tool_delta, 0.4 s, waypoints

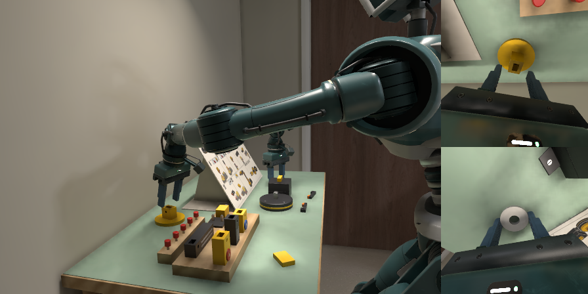R 205 391 1298, 0 100 1, -74 1 -67, 55. L -174 336 976, -21 97 15, -58 0 -82, 53. Base. Camera 1164, -1 18 98, 100 5 0

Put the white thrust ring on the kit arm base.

R500500492500500500489 L500500500
